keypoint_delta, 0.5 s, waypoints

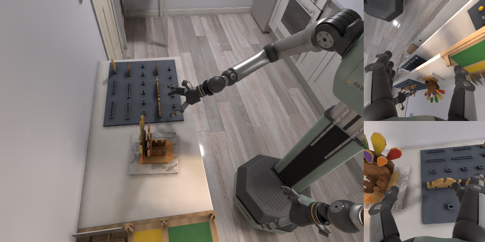R -17 823 693, -86 51 -8, -10 0 99, 115, tips 0 -66 145, 23 97 134, 0 67 147, -23 100 132. L 357 770 193, -31 91 30, -69 0 -72, 126, tips 0 76 145, 23 -74 147, 0 -74 147, -23 -74 147. Base. Camera 954, 3 81 58, 100 -4 0

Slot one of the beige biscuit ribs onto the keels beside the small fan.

R483547564501499486495498507t500491500i500505495m500507500r500503497 L500500500 B500500500
